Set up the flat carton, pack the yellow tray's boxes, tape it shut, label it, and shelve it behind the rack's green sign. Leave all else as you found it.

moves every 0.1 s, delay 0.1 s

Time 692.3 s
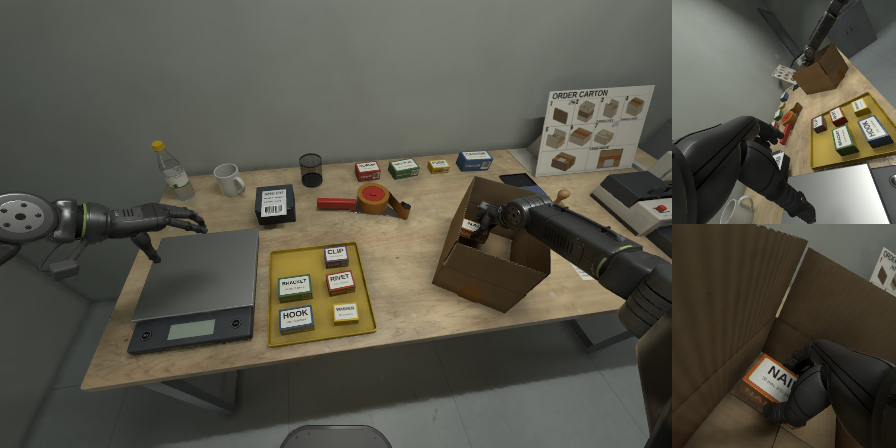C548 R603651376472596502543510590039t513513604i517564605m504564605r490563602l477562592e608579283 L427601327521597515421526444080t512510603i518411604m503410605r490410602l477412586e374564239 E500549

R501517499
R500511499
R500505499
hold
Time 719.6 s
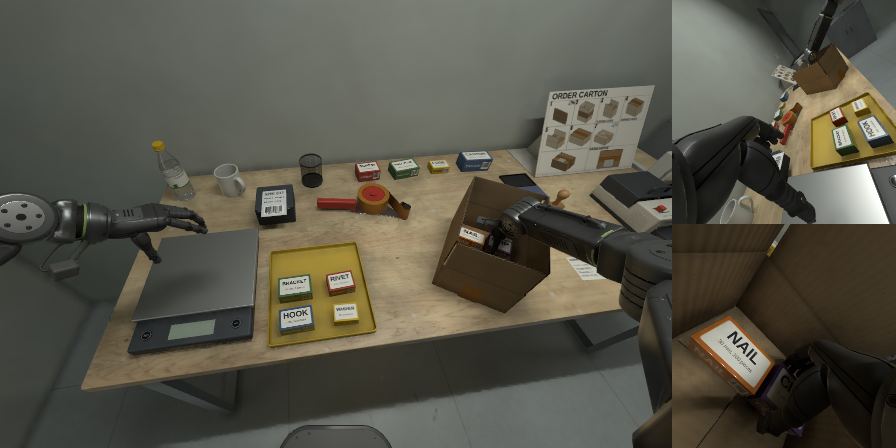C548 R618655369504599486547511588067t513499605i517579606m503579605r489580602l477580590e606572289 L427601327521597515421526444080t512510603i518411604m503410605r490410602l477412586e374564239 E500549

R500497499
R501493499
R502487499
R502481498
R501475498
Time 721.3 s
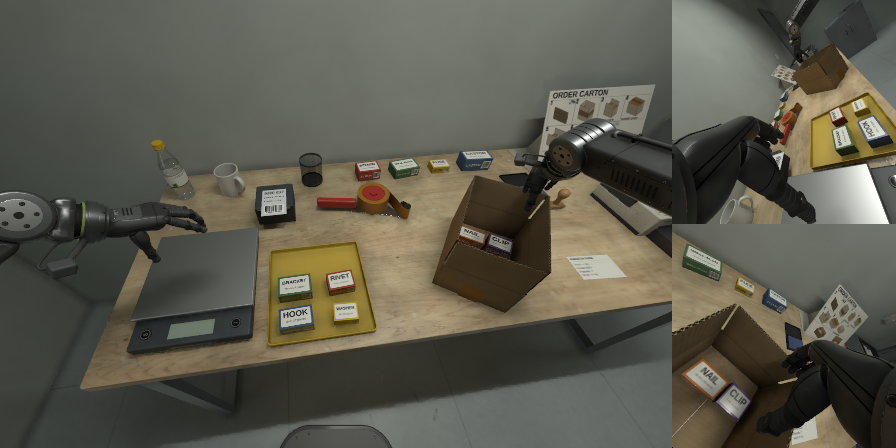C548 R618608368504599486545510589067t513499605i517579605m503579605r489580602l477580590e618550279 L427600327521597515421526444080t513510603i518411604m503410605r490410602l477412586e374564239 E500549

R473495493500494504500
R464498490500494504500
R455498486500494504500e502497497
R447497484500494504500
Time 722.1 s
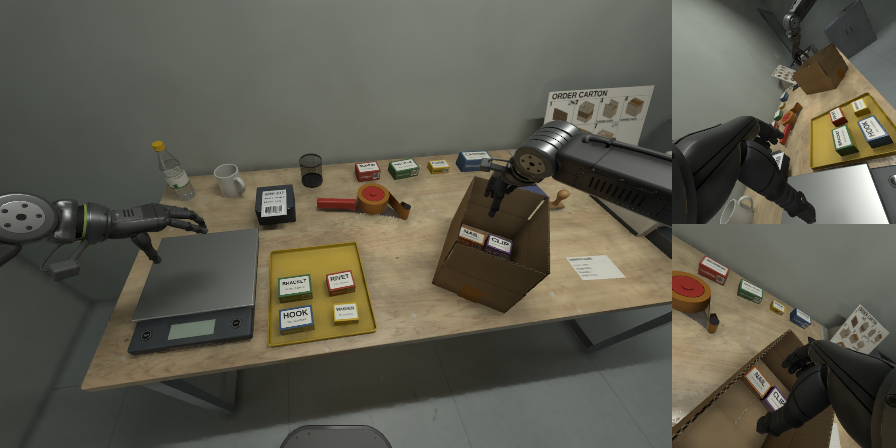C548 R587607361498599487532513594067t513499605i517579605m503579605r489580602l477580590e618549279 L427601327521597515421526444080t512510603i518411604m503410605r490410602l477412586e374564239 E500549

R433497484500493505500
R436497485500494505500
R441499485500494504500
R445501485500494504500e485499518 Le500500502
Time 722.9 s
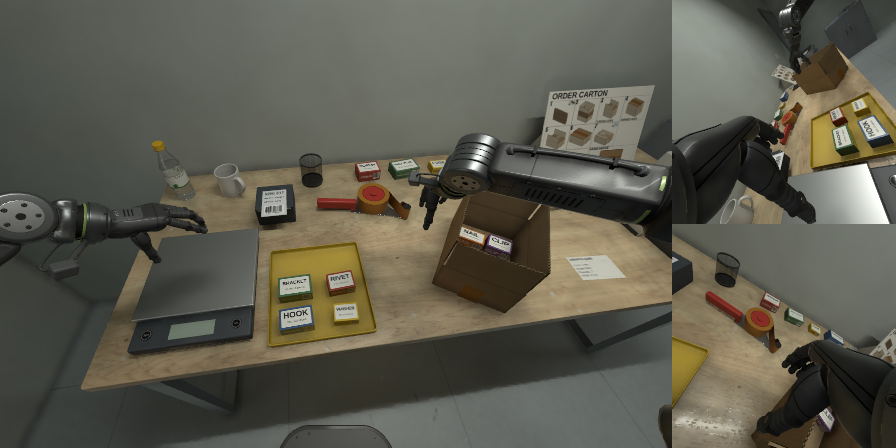C548 R548607352491599487516515598067t513499605i517579605m503579605r489580602l477580590e609549290 L427601327521597515421526444080t512510603i518411604m503410605r490410602l477412586e374564239 E500549

R449511486500493504500e478505520
R448513485500493504500
R449516485500494504500
R449517485500494505500
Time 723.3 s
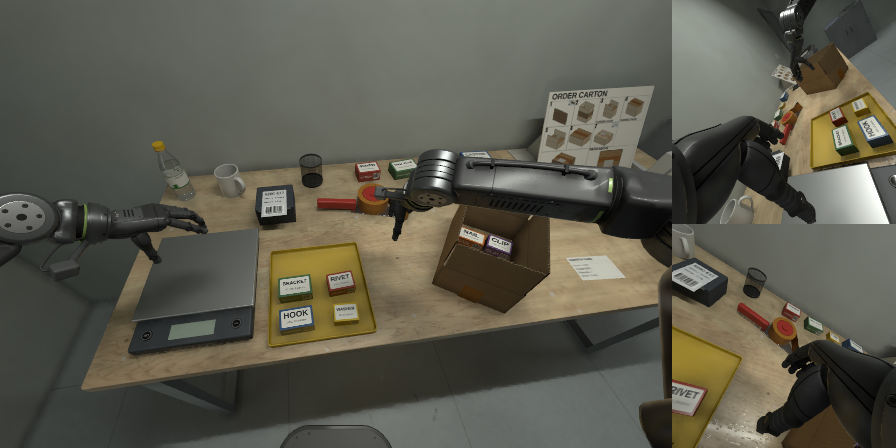C548 R530612347488598486508515599067t513499605i517579605m503579605r489580602l477580590e601552296 L427601327521597515421526444080t513510603i518411604m503410605r490410602l477412586e374564239 E500549

R449519486500493505500e471514519
R449520487501493505500
R451521487501493504500
R452520487501494504500
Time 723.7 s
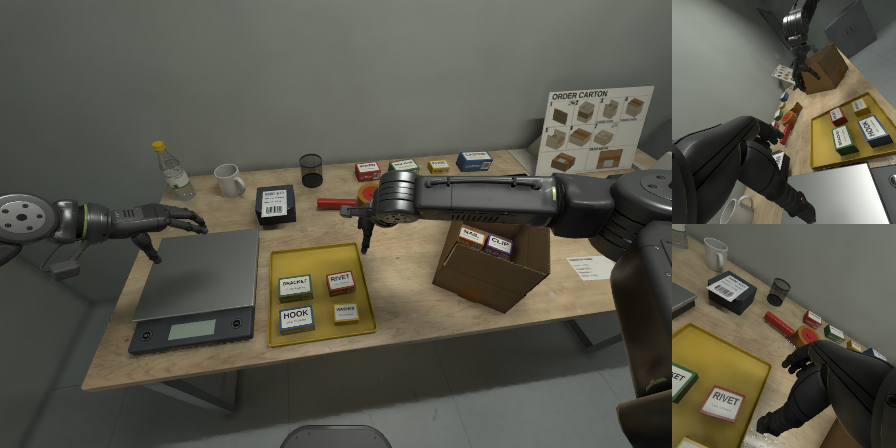C548 R513619343484598485499515599067t513499605i517579605m503579605r489580602l477580590e592557303 L427601327521597515421526444080t513510603i518411604m503410605r490410602l477412586e374564239 E500549

R455519487500493504500e469515513
R457518488500493505500
R457520488500494504500
R456522488501495504500
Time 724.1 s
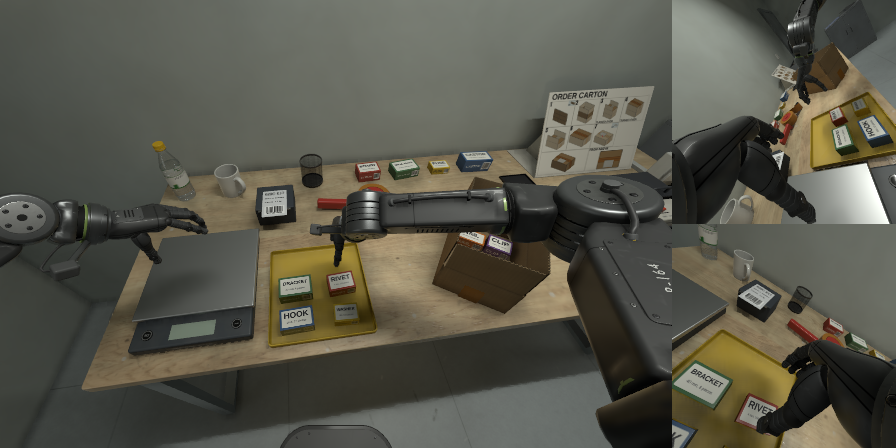C548 R498625340481597483491515598067t513499605i517579605m503579605r489580602l477580590e581563307 L427601327521597515421526444080t513510603i518411604m503410605r490410602l477412586e374564239 E500549

R454525487501495504500e462520508
R454527486501495504500
R458528487501495503500
R465528489501496503500
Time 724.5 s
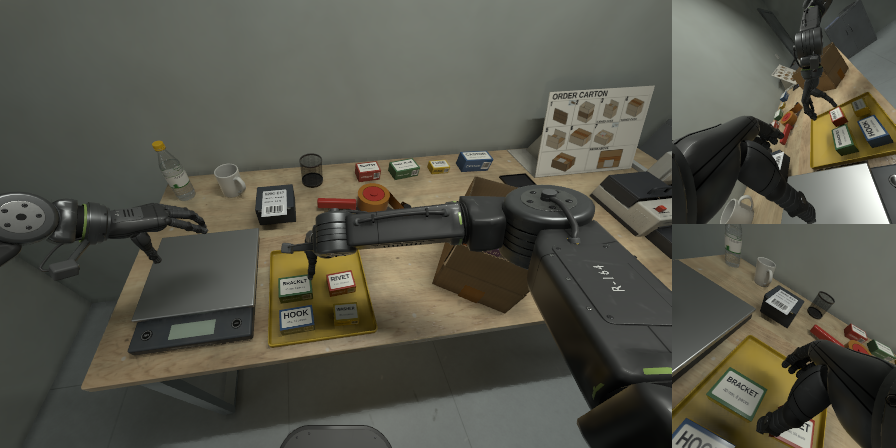C548 R483633336479596483485514598067t513499605i517579605m503579605r489580602l477580590e569569309 L427601327521597515421526444080t513510603i518411604m503410605r490410602l477412586e374564239 E500549

R475529492501496503500
R485530495
R493531497500498502500e488518495
R498531498
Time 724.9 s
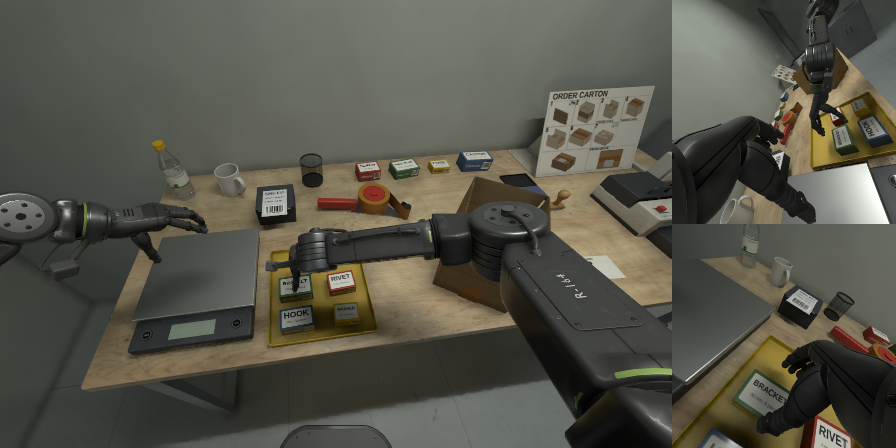C548 R476644334477596482481514597067t513499605i517579605m503579605r489580602l477580590e563576308 L427601327521597515421526444080t512510603i518411604m503410605r490410602l477412586e374564239 E500549

R500528498
R501524498
R502519498
R502515499
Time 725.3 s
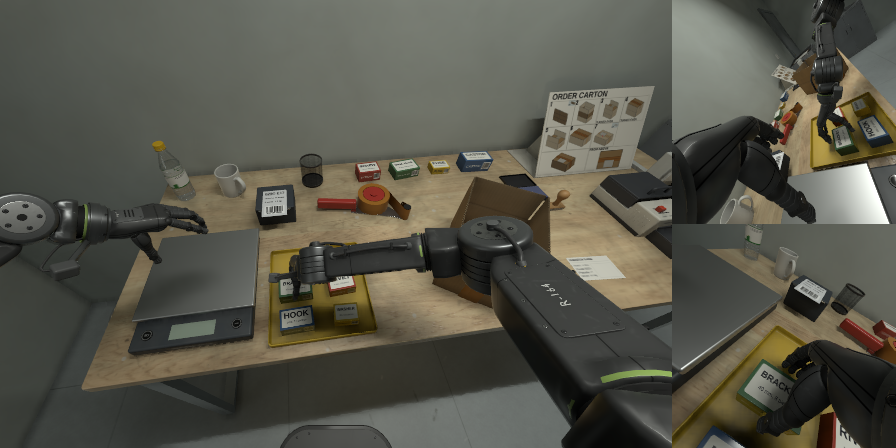C548 R475652333477596482480514597067t513499605i517579605m503579605r489580602l477580590e561581306 L427601327521597515421526444080t513510603i518411604m503410605r490410602l477412586e374564239 E500549

R502511498
hold
R501503498
hold
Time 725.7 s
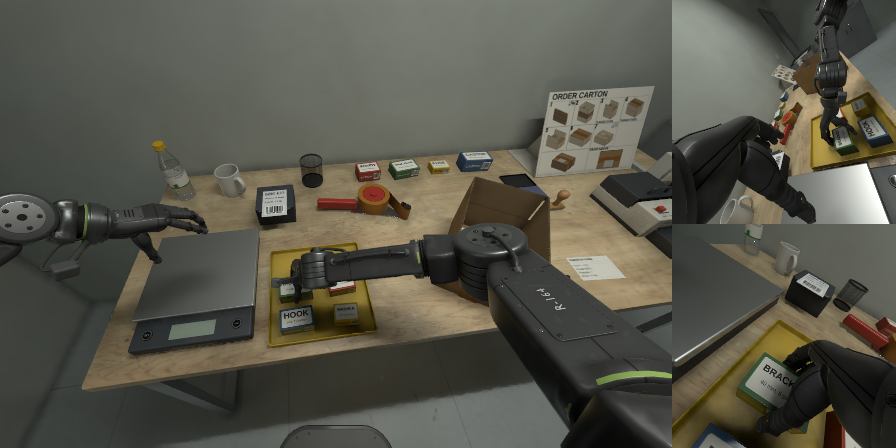C548 R476655333477596482481514597067t513499605i517579605m503579605r489580602l477580590e561583305 L427601327521597515421526444080t512510603i518411604m503410605r490410602l477412586e374564239 E500549

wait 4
R502499499
hold
hold
hold
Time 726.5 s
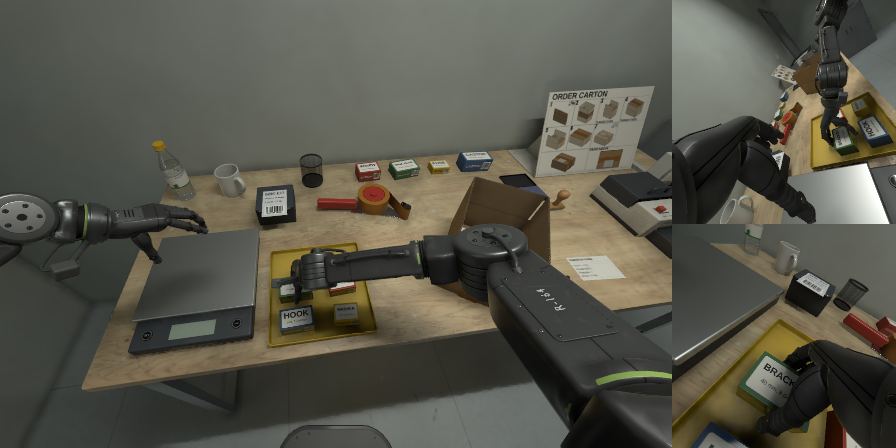C548 R476656333477596482481514597067t513499605i517579605m503579605r489580602l477580590e561583305 L427601327521597515421526444080t512510603i518411604m503410605r490410602l477412586e374564239 E500549

hold
Rt500504500i500496500m500495500r500496500l500496502
hold
Rt500504500i500496500m500495500r500496500
Rt499504500i500496500m500495500r500496500l500496501
Rt499504500i500496500m500495500r500496500l500494501
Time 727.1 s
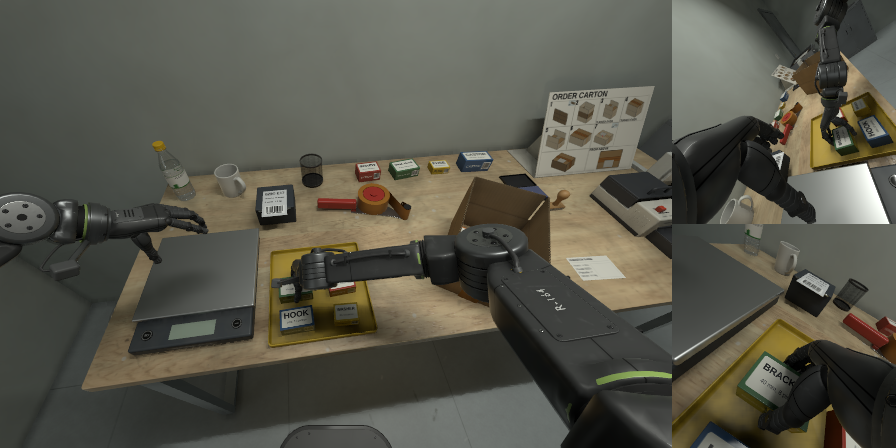C548 R476656333477596482481514597059t513503605i517575605m503574605r489576602l477576591e561583305 L427601327521597515421526444080t512510603i518411604m503410605r490410602l477412586e374564239 E500549

Rt500504500i500496500m500495500r500496500l500494500
Rt500504500i500496500m500501500r500496500l500496500
Rt500499500i500496500r500495500l500496500
Rt500509500i500496500m500497500r500495500l500498500
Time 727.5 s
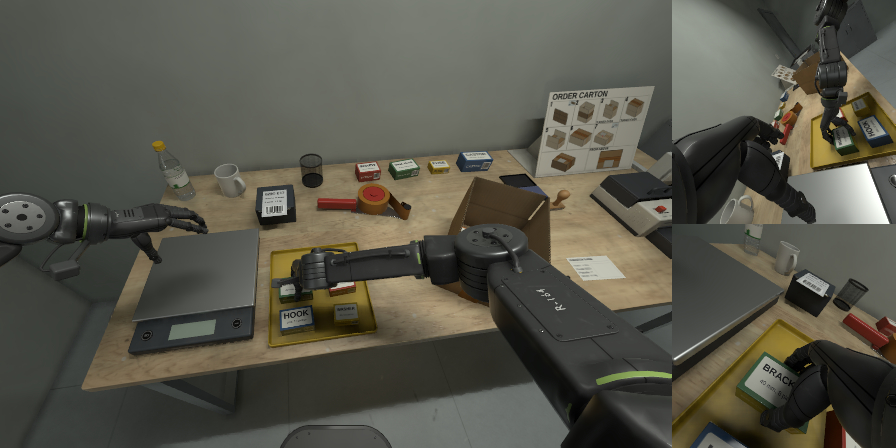C548 R476656333477596482481514597054t513505605i517571605m503573605r489571602l477569592e561583305 L427601327521597515421526444080t512510603i518411604m503410605r490410602l477412586e374564239 E500549

Rt501523497i500489499m500492499r500498500
Rt502536493i500484498m500489498r500496499
Rm500491498
Rt502535492i500482497m500489498l500498500
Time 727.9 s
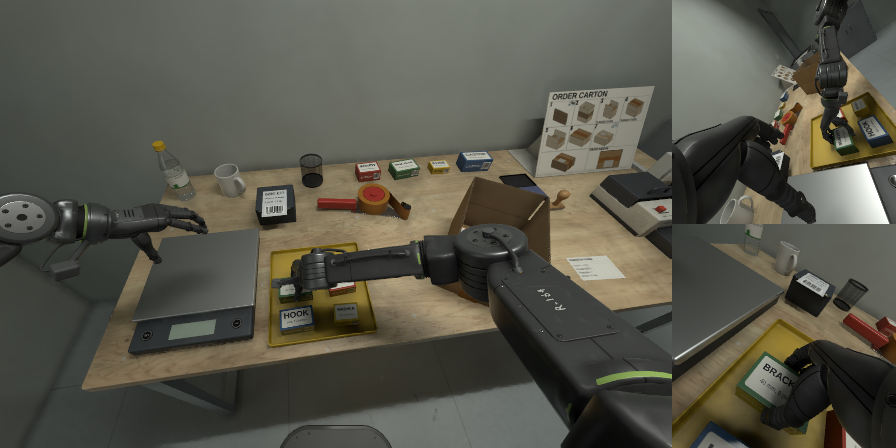C548 R476656333477596482481514597050t513508605i517570605m503570605r489570602l477568592e561583305 L427601327521597515421526444080t513510603i518411604m503410605r490410602l477412586e374564239 E500549

Rl500497500
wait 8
Rt500534491r501495500l501497500
hold
hold
hold
hold
hold
R501497499
R501494500
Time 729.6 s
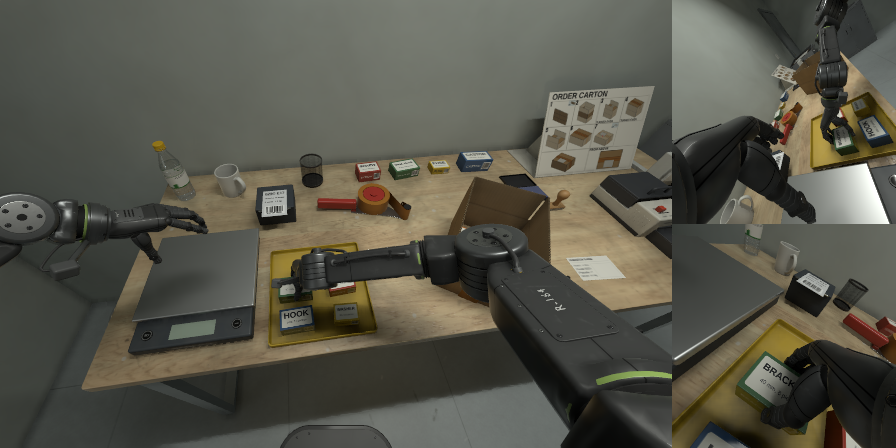C548 R476656333477596482481514597050t513508604i517570605m503570605r490569602l477567591e561583305 L427601327521597515421526444080t513510603i518411604m503410605r490410602l477412586e374564239 E500549

R502488500
R502481499e503487506
R502472499
R502465499
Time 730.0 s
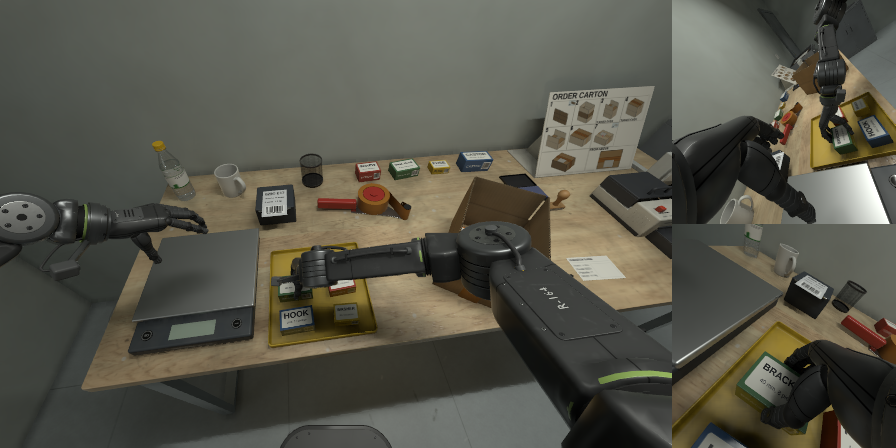C548 R476652333477596482481514597050t513508604i517570605m503570605r490569602l477567591e562580306 L427601327521597515421526444080t512510603i518411604m503410605r490410602l477412586e374564239 E500549

R505461500500501500500
R510460501500503500500
R522461504499505500500e521477504
R534463507499506500500t499534492m501489498l500497500
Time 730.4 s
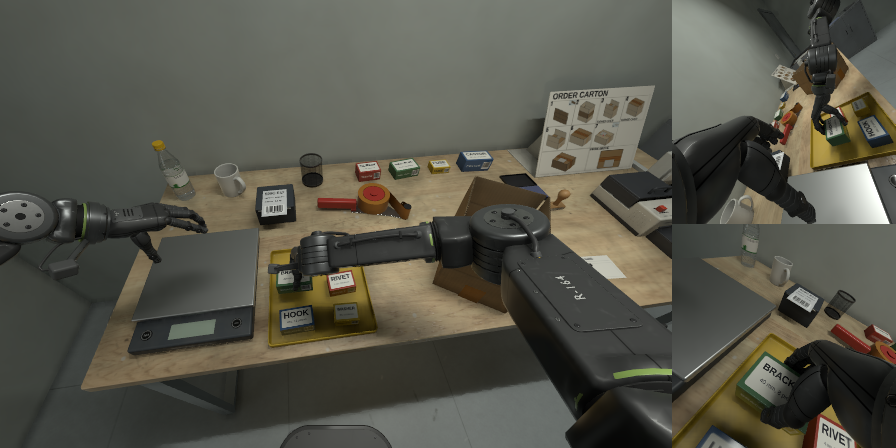C548 R478639334476596483483513598050t513508604i517570605m503570605r490569602l477567591e567573308 L427601327521597515421526444080t513510603i518411604m503410605r490410602l477412586e374564239 E500549

R547465510499507500500
R555467512499508500500e547475492
R560468512499508500500
R561469510498508500500
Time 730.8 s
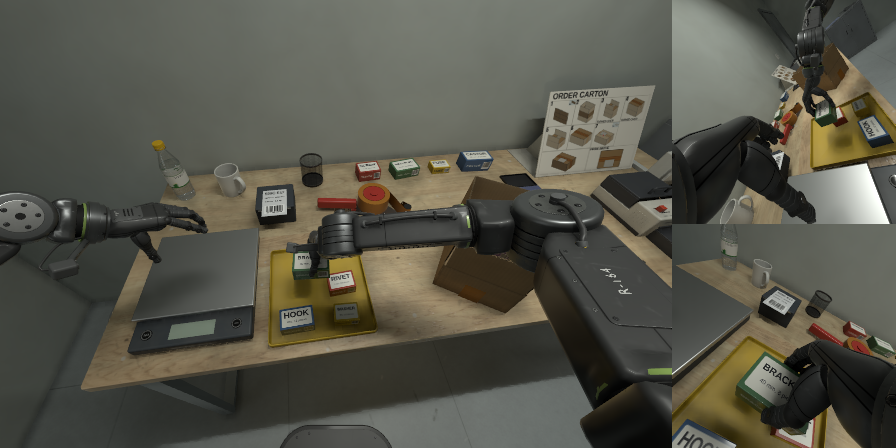C548 R492629337475595484491514599050t513508604i517570605m503570605r490569602l477567591e581565306 L427601327522597515421526444080t513510603i518411604m503410605r490410602l477412586e374564239 E500549

R558469509498508500500
R555467510499508500500e543477481
R554467510499509500500
R555467511499509500500
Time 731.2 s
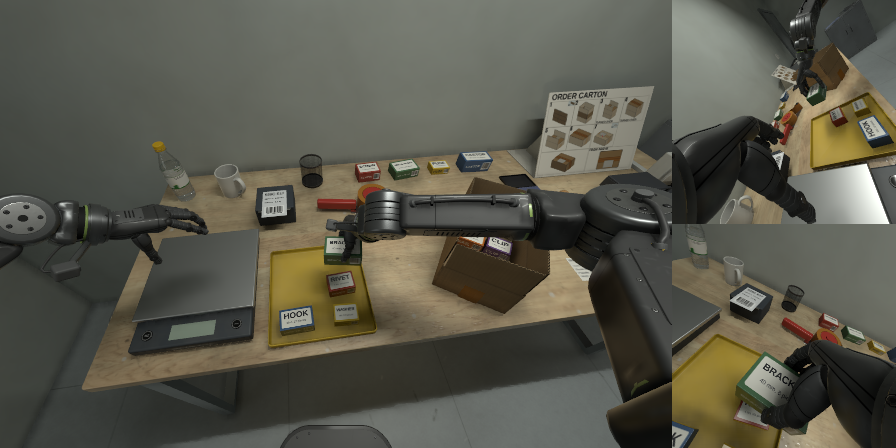C548 R511619341473595485500516599050t513508604i517570605m503570605r490569602l477567591e596559300 L427601327522597515421526444080t513510603i518411604m503410605r490410602l477412586e374564239 E500549

R556469512498510500500
R556472512498509500500
R557476512498510500500e530485475
R556480511499509500500
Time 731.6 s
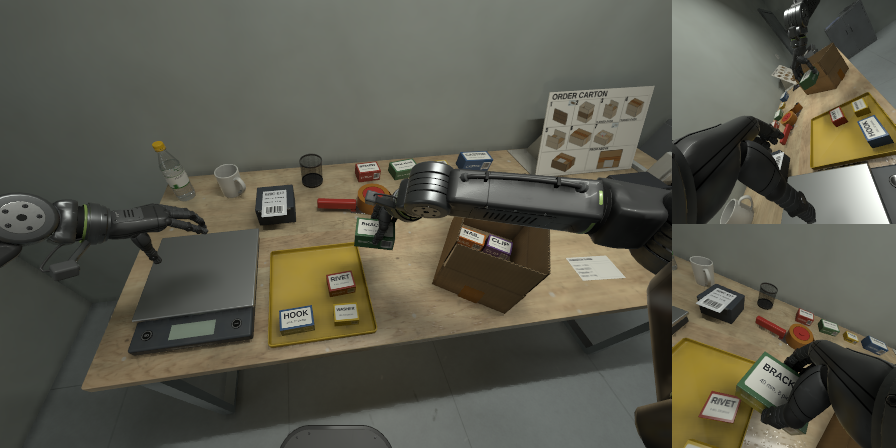C548 R528609345471595486510517598050t513508604i517570605m503570605r490569602l477567591e607553292 L427601327521597515421526444080t512510603i518411604m503410605r490410602l477412586e374564239 E500549

R555485510499509500500
R553489510499508500500
R552493509499508500500
R552495509499507500500
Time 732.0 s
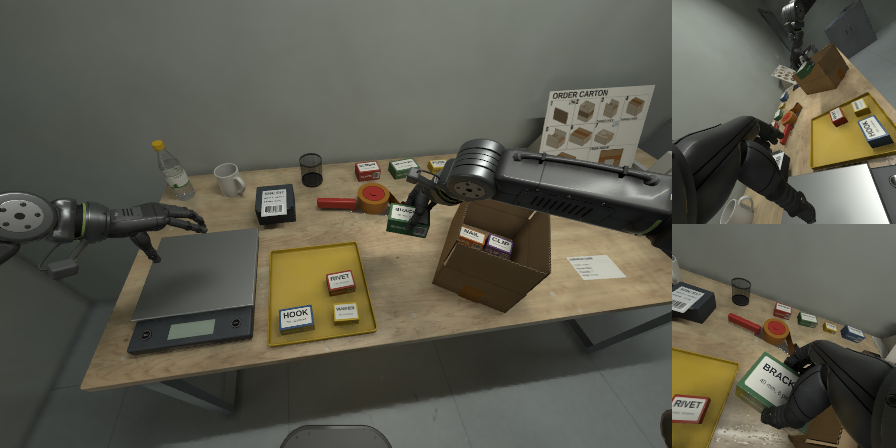C548 R546604349470595488520519596050t513508604i517570605m503570605r490569602l477567591e615551283 L427600327521597515421526444080t512510603i518411604m503410605r490410602l477412586e374564239 E500549

R553496509499507500500e515497479
R553497509499507500500 Le500500501
R554497509499508500500
R554497509499508500500e510499484
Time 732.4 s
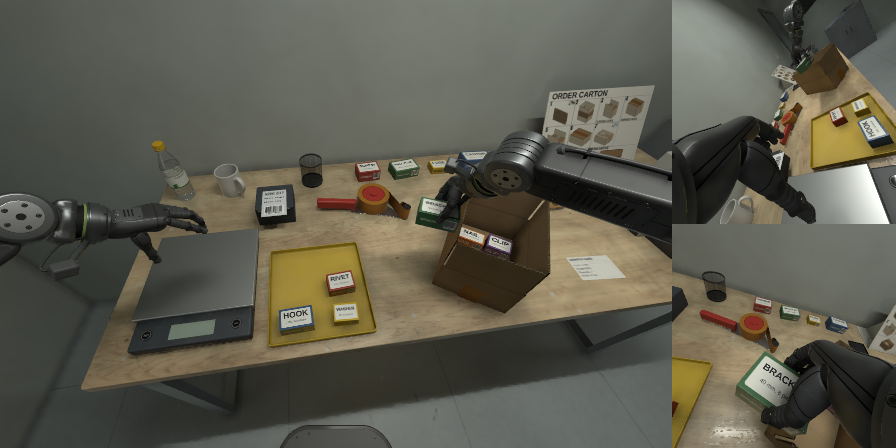C548 R563603353468594489527520594050t513508604i517570605m504570605r490569602l477567591e620551276 L427601327521597515421526444080t513510603i518411604m503410605r490410602l477412586e374564239 E500549

R553496510499507500500
R552497511499507500500
R552498510499507500500
R550497510500507499500
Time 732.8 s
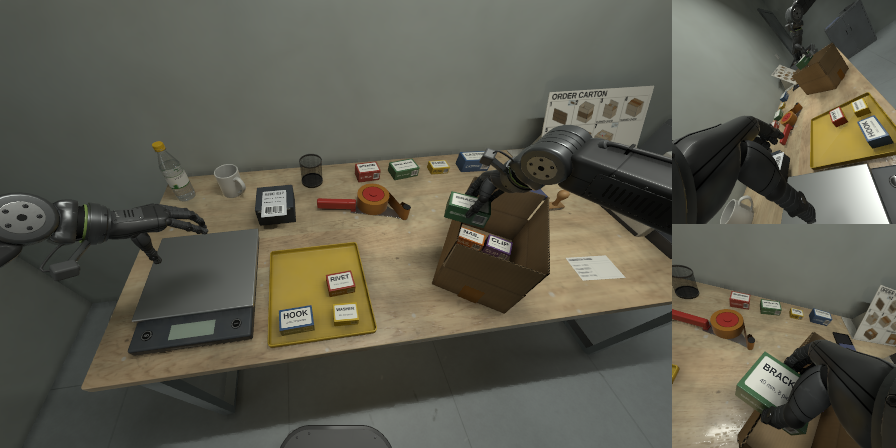C548 R580603356467594490535522591050t513508604i517570605m504570605r490569602l477567591e622551272 L427601327521597515421526444080t512510603i518411604m503410605r490410602l477412586e374564239 E500549

R542497508500506499500
R531498505500505499500
R518499502
hold
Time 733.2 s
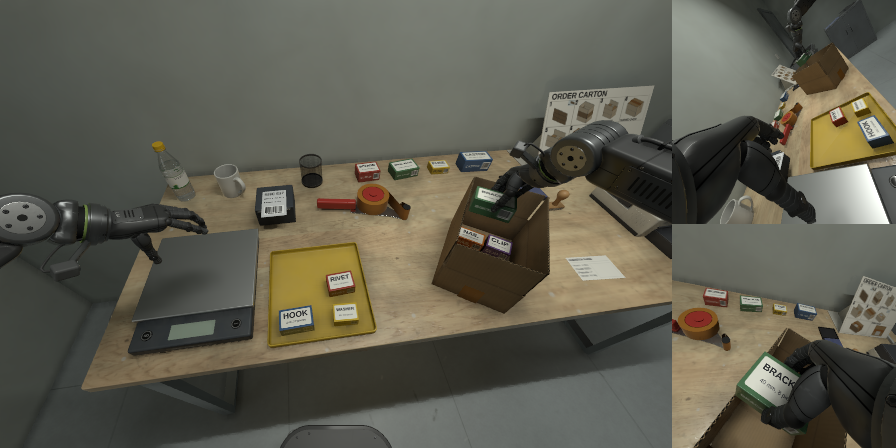C548 R593603359467594492541522589050t513508604i517570605m504570605r490569602l477567591e623552270 L427601327521597515421526444080t513510603i518411604m503410605r490410602l477412586e373564239 E500549

hold
hold
hold
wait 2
R499498499
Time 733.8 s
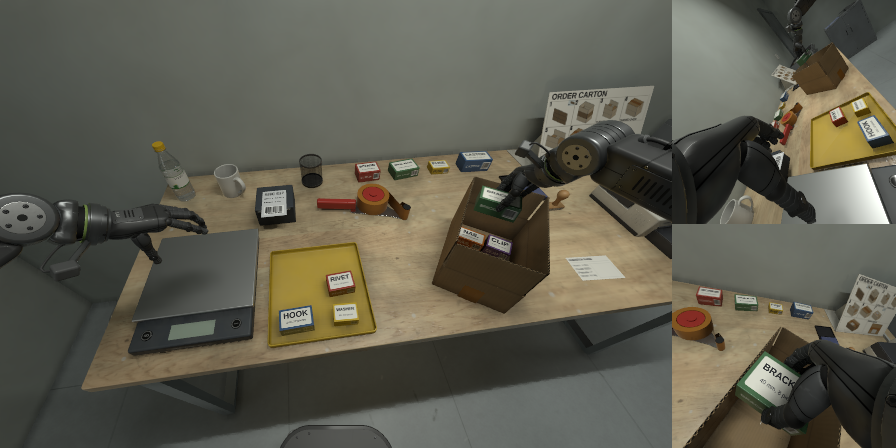C548 R595603360467594492542522588050t513508604i517570605m504570605r490569602l477567591e623552270 L427601327521597515421526444080t513510603i518411604m503410605r490410602l477412586e374564239 E500549

hold
hold
hold
hold
hold
hold
hold
hold
hold
hold
hold
hold
hold
hold
hold
hold
hold
hold
hold
Rt499534492l501496500
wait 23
R500510499
R500522499
R500538498
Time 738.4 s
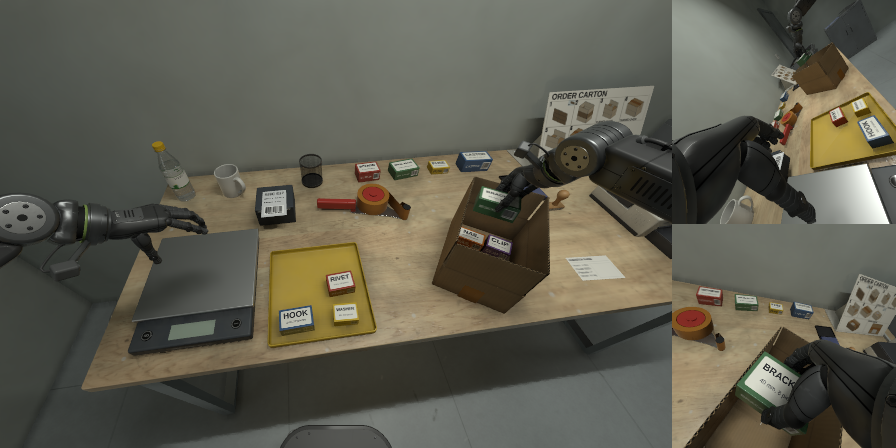C548 R595605360467594492542522588050t512508604i517570605m504570605r490569602l477567591e623552270 L427601327521597515421526444080t513510603i518411604m503410605r490410602l477412586e374564239 E500549

R501548497e497511505
R500553497
R500552496
R499551496
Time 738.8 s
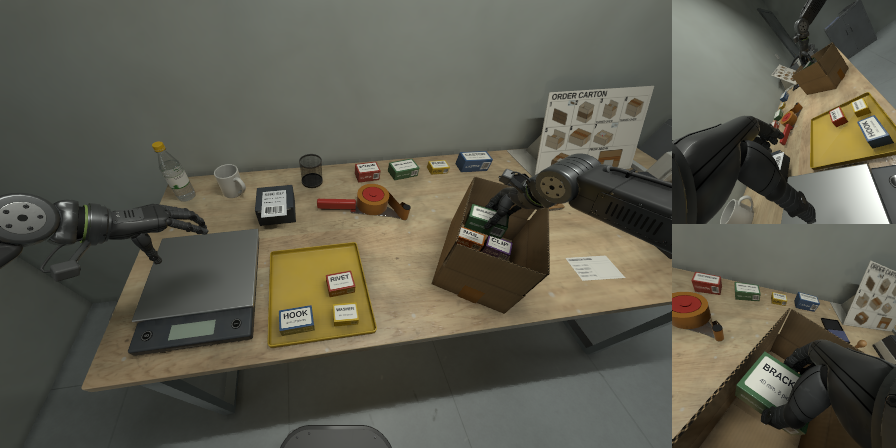C548 R595622359467594492542522588049t512508604i517570605m504570605r490569602l477567591e622557272 L427601327521597515421526444080t512510603i518411604m503410605r490410602l477412586e374564239 E500549

R499549496
R499546497
R499543499
R498539499t500534492l499496501e491514512
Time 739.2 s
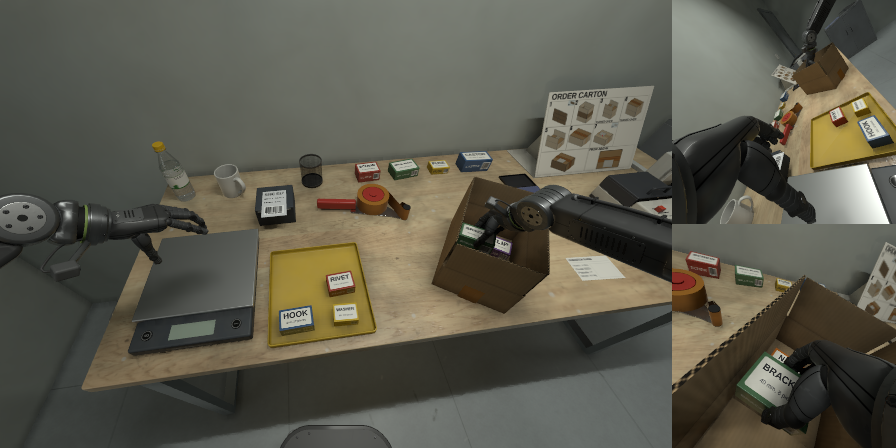C548 R594638359467594492541522588049t512508604i517570605m504570605r490569602l477567591e620563275 L427601327521597515421526444080t512510603i518411604m503410605r490410602l477412586e374564239 E500549

R498535498
R498531498
R499527498r500496499l501497500
R499522499
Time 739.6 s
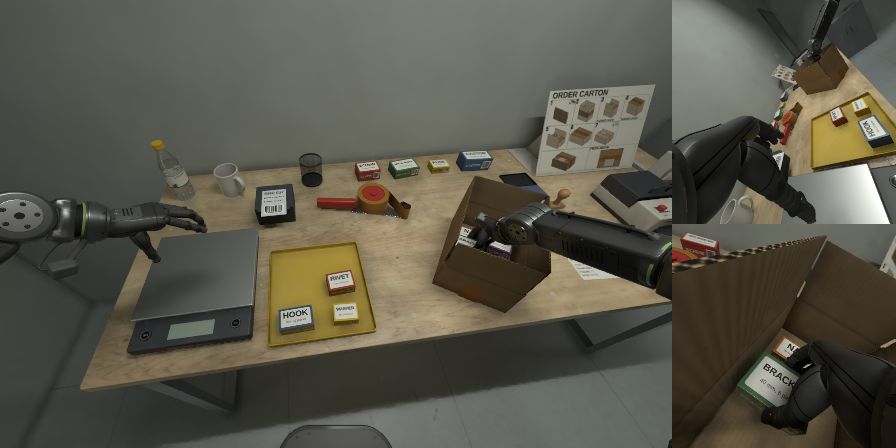C548 R594649359467594492542522588049t512508604i517570605m504570605r490569602l477567592e617566277 L427600327521597515421526444080t513510603i518411604m503410605r490410602l477412586e374564239 E500549

R500516499
R500510499
R501505499
hold
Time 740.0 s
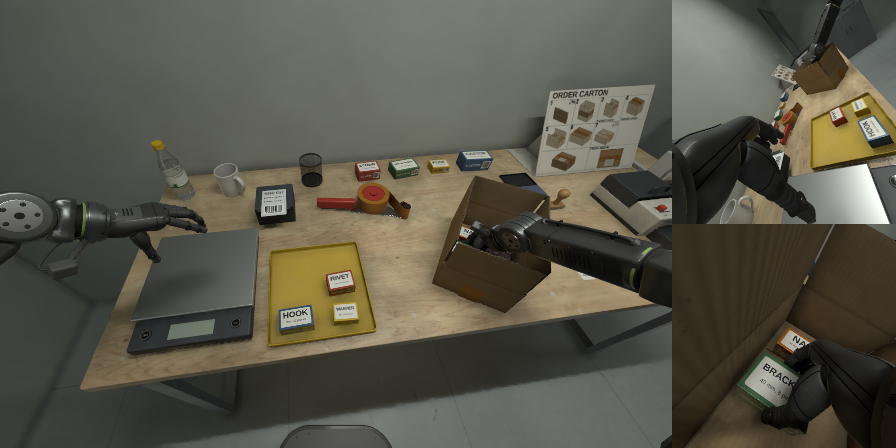C548 R594653359467594492542522588049t512508604i517570605m504570605r489569602l477567592e616568279 L427600327521597515421526444080t512510603i518411604m503410605r490410602l477412586e374564239 E500549

R500500499
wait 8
R500499499t500531494i500484498m500490498
Rt500514499i500493500m500496500r500498500l500499500
Rt500499500i500501500m500501500r500501500l500501500
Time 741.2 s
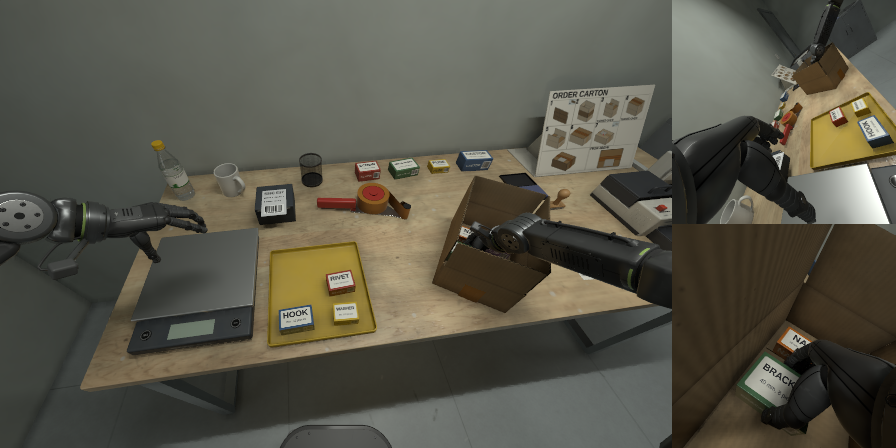C548 R594654359467594492542522588050t512507605i517570605m503570605r489569602l477567592e616569279 L427600327521597515421526444080t512510603i518411604m503410605r490410602l477412586e374564239 E500549

hold
Rt500499500i500502500m500502500r500502500l500502500
Rt500499500i500502500m500502500r500503500l500503500
Rt500497500i500504500m500504500r500504500l500504500
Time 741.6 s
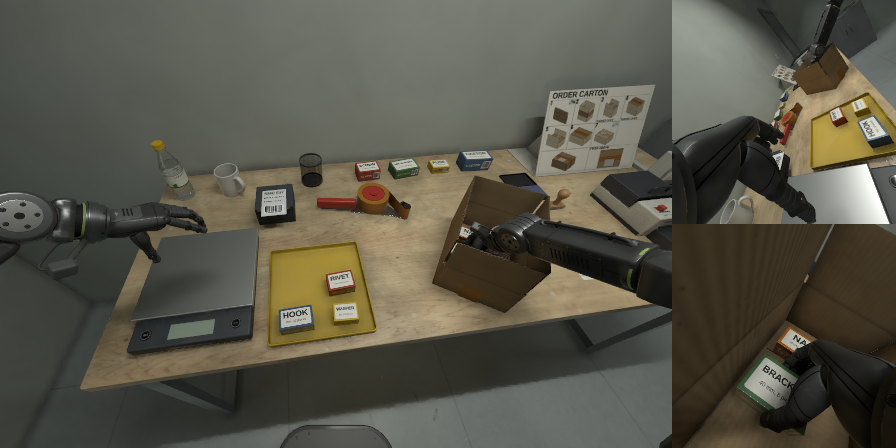C548 R594654359467594492542522588055t512504604i517572605m503572605r489571602l477569592e616569279 L427600327521597515421526444080t512510603i518411604m503410605r490410602l477412586e374564239 E500549

Rt500492499i500508500m500509500r500508500l500509499
Rt500494500i500506500r500506500
Rt500498500i500503500m500508500
Rm500505499l500502499
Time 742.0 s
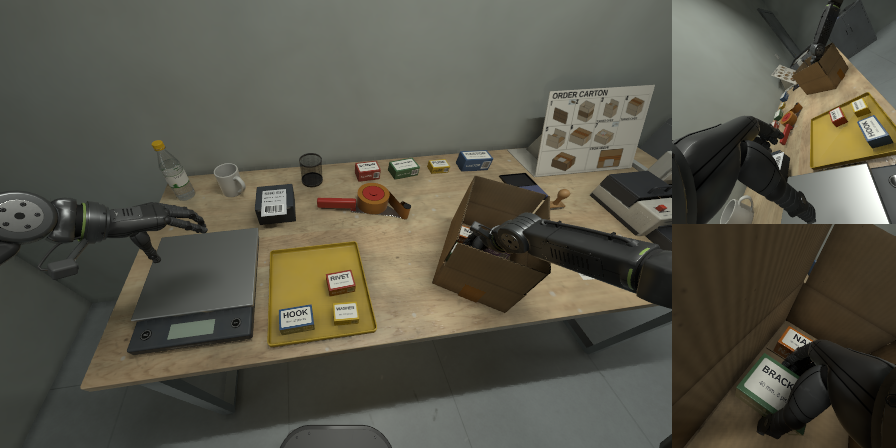C548 R594654359467594492542522588069t512498604i517579605m503579606r489578602l477578591e616569279 L427600327521597515421526444080t513510603i518411604m503410605r490410602l477412586e374564239 E500549

hold
hold
Rt500501500
R500499499l499503499
R500498499
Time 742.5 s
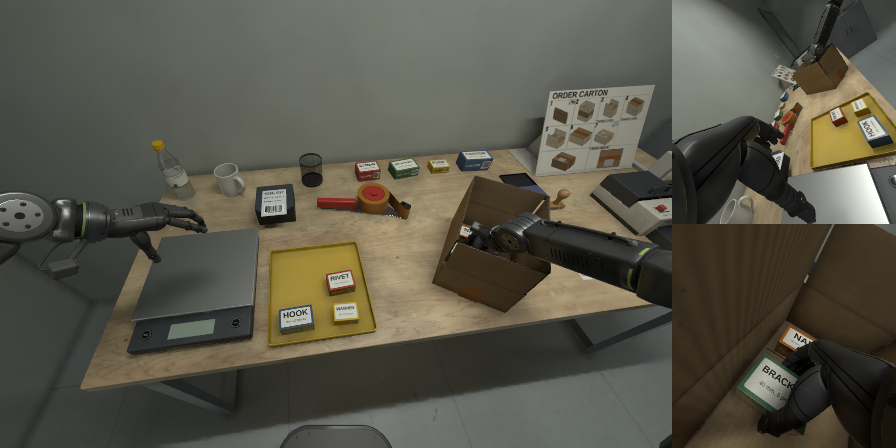C548 R594654359467594492542522588068t512500604i517579605m503582605r489578602l478577591e616569279 L427600327521597515421526444080t512510603i518411604m503410605r490410602l477412586e374564239 E500549

R500495499m501500500
R500491499
R500485499m500499500
R499477499m500497500
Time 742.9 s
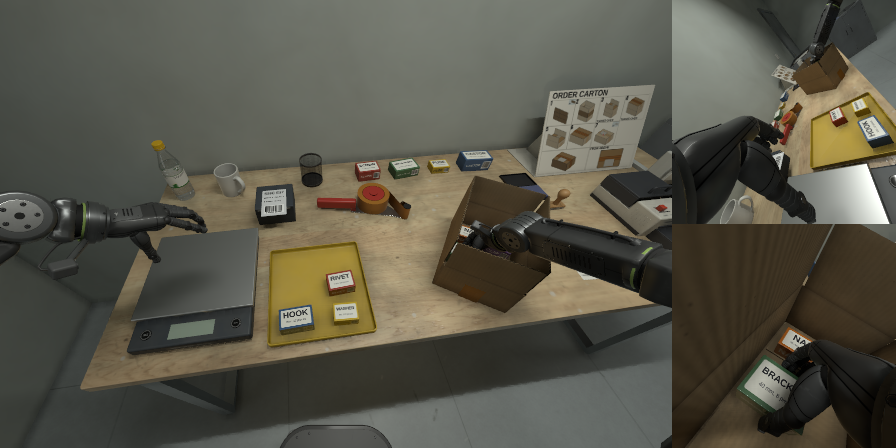C548 R594651359467594492542522588067t512500604i517579605m504582605r489578602l477579590e616567278 L427600327521597515421526444080t512510603i518411604m503410605r490410602l477412586e374564239 E500549

R499469499m499496500
R500462499
R501456499e509480491
R500449499
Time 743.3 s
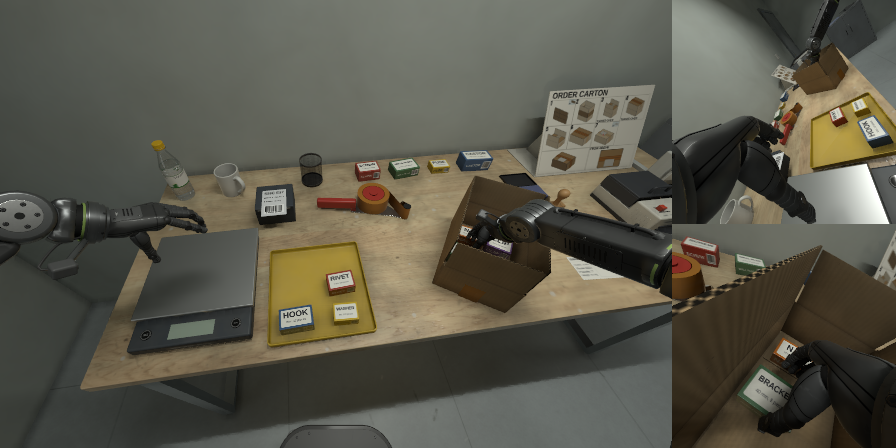C548 R594640359467594492542521588066t512500604i517579605m503578605r489578602l477579590e619563276 L427600327521597515421526444080t513510603i518411604m503410605r490410602l477412586e374564239 E500549

R500442500
R501436500
R501435500
R501439498
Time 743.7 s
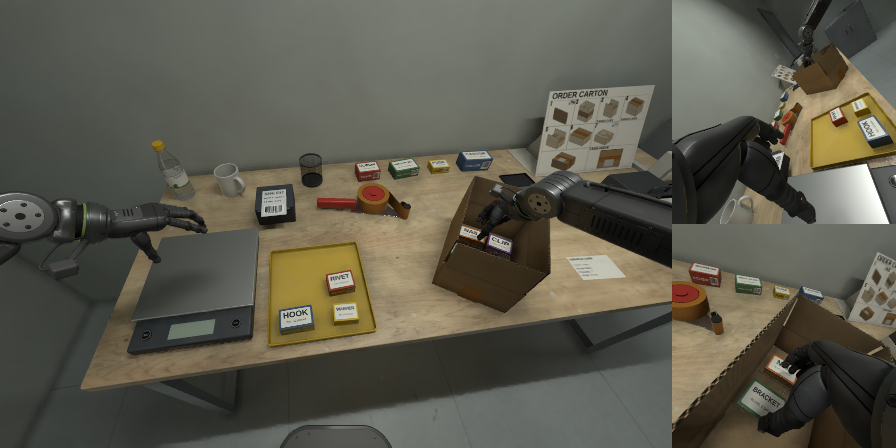C548 R594621359467594493542521588065t512500604i517579605m503578605r489578602l477579590e622556272 L427601327521597515421526444080t513510603i518411604m503410605r490410602l477412586e374564239 E500549

R498450496499499500500
R496466496500497499500
R487480496500494498500e500491502
R475490495500491496500
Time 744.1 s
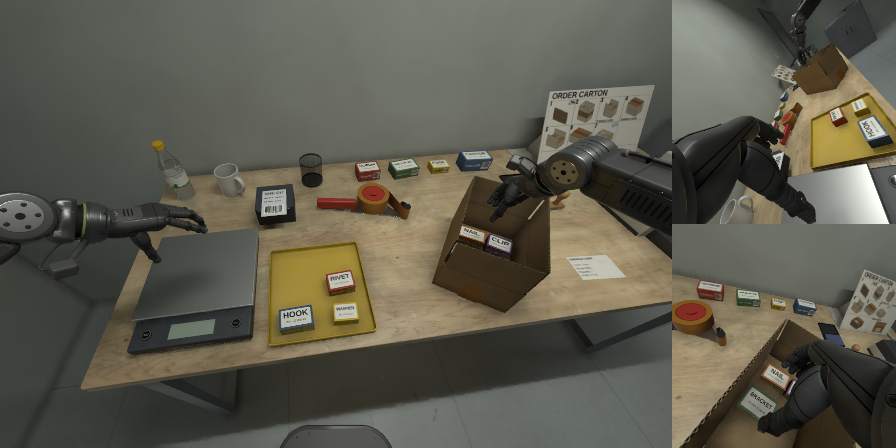C548 R593608359469595492540521589065t512500604i517579605m503578605r489578602l477579590e623552270 L427601327521597515421526444080t512510603i518411604m503410605r490410602l477412586e374564239 E500549

R461495491500490495500
R447497486500489494500
R438497483501489494500
R433497484501489494500
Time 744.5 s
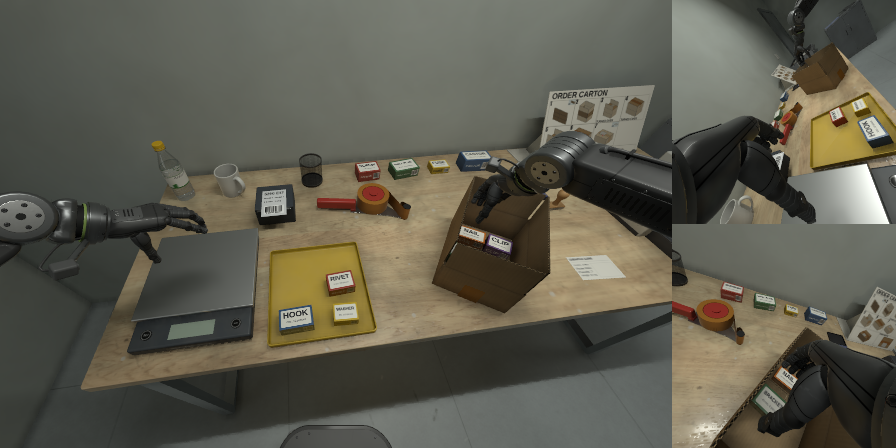C548 R578606355476596489530518593065t512500604i517579605m503578605r489578602l477579590e621551273 L427601327521597515421526444080t512510603i518411604m503410605r490410602l477412586e374564239 E500549

R433498485501489494500e482497528
R436498486500489495500
R440499486500489495500
R445502487500489495500e476497529 Le500499501
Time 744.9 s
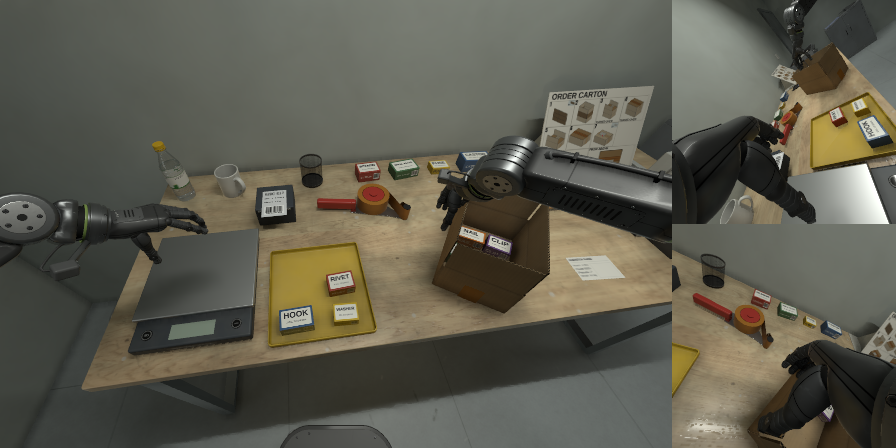C548 R557607351484598487520516597065t512500604i517579605m503578605r489578602l477579590e616551282 L427601327521597515421526444080t513510603i518411604m503410605r490410602l477412586e374564239 E500549

R447507488501489494500
R449513488501489494500
R449519489501489494500
R449523489500489494500e466508530
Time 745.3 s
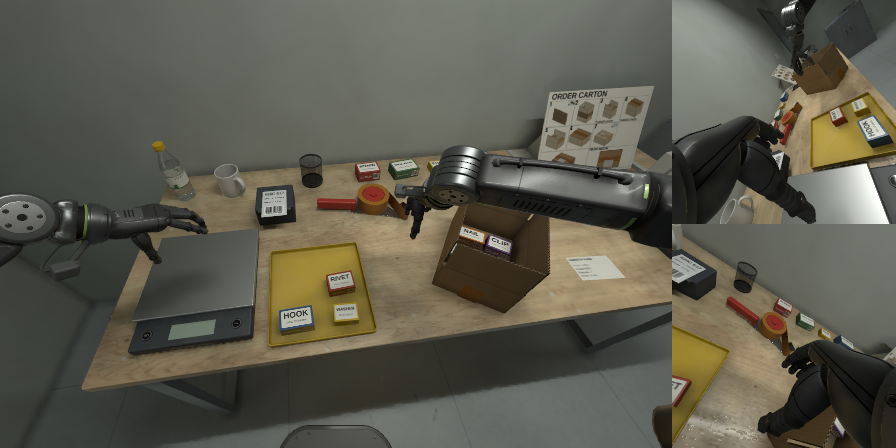C548 R540610347493599486509514599065t512500604i517579605m503578605r489578602l477579590e607552292 L427601327521597515421526444080t512510603i518411604m503410605r490410602l477412586e374564239 E500549

R449526488500489495500
R451528487500489495500e460505528
R453529486501489495500e458502526
R456530487501490495500
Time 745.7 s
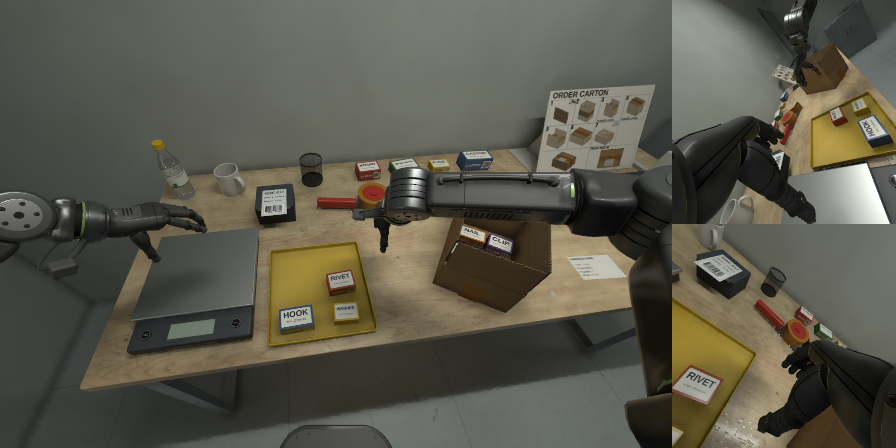C548 R523618343501599486497514599065t512500604i517579605m503578605r489578602l477579590e594553301 L427600327521597515421526444080t513510603i518411604m503410605r490410602l477412586e374563239 E500549

R458532488501490495500
R461535488501492496500
R463537488501492496500e460521513
R466539488501493497500
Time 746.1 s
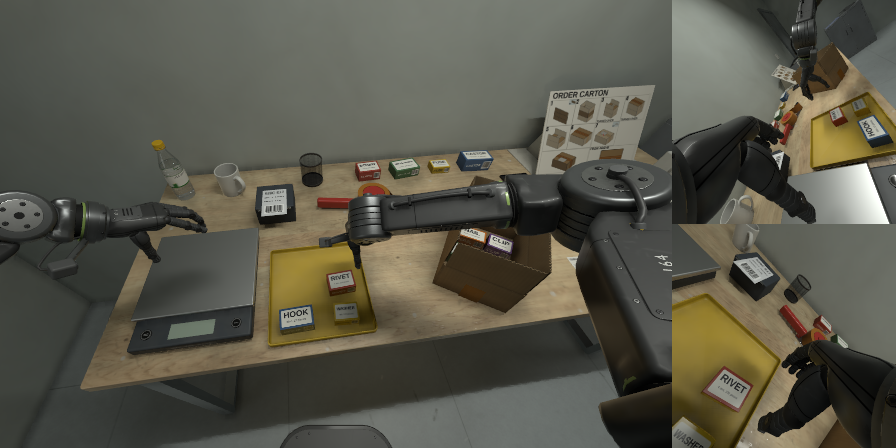C548 R510630340508599487488514598065t512500604i517579605m503578605r489578602l477579590e580558308 L427600327521597515421526444080t513510603i518411604m503410605r490410602l477412586e374563239 E500549

R471539490501494497500
R480538492501495498500
R489536495501496498500
R496534496e487519499
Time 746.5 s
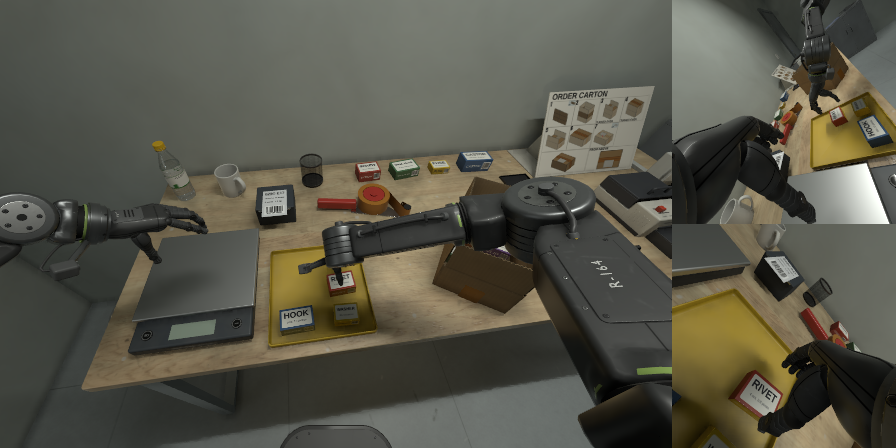C548 R502643337513599488482514597065t512500604i517579605m503578605r489578602l477579590e571567309 L427601327521597515421526444080t512510603i518411604m503410605r490410602l477412586e374564239 E500549

R500532497
R501528498
R501523499e497519495
R500518499
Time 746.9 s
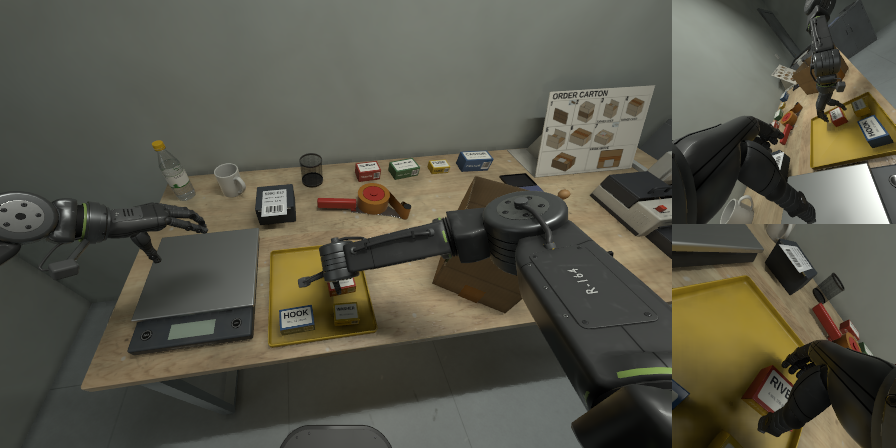C548 R502653337513598489481514597065t512500604i517579605m503578605r489578602l477579590e568572308 L427601327521597515421526444080t513510603i518411604m503410605r490410602l477412586e374563239 E500549

R500514499
R501509499
R501505499
R501502499
